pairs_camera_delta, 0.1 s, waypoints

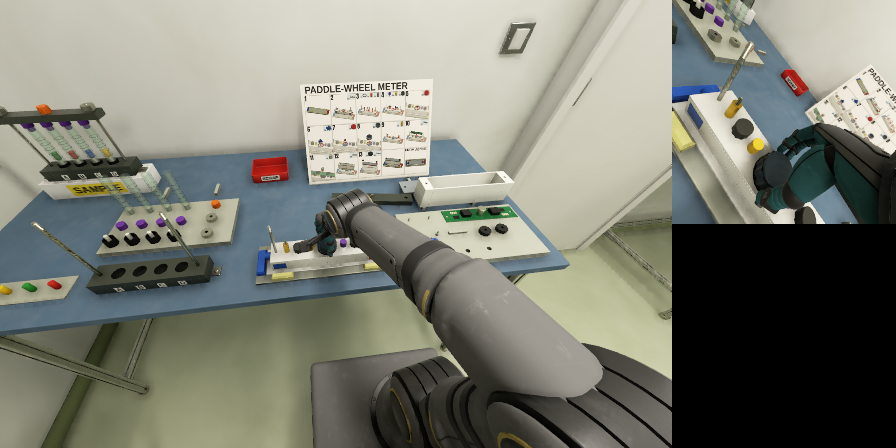R -23 42 592, 0 69 73, -31 -69 65, 51, tips 14 7 105, 21 69 105, 5 70 105. Base. Head -7 47. Camera 530, 0 -68 -73

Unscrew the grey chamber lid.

position x=+0 y=+0 z=+0 rotation rx=+0.3 ry=+35.7 rz=+38.3 grip=+1 thumb thumb_x=-1 thumb_y=+1 thumb_z=+0 index index_x=-1 index_y=+1 index_z=+0 | base forward=+0 left=+0 turn_left=+0.0 | head pan=+0.5 tilt=+0.1
